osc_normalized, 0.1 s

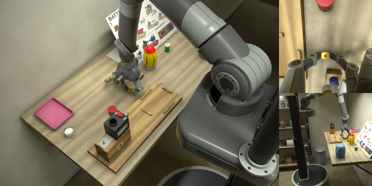R 533 -150 23, 0 0 -100, 100 -9 0, 26, tips 0 -26 176, 30 124 158, 0 23 178, -30 125 157. Base. Camera 2 567 1056, 36 -53 -77, -85 -52 -3

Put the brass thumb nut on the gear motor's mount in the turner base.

[-0.002, -0.002, 0.024, 0.000, 0.000, 0.000, 0.90, 0.000, 0.023, -0.005, 0.000, -0.022, 0.021, 0.000, -0.031, -0.011, 0.000, -0.006, 0.006, 0.000, 0.000, 0.000]
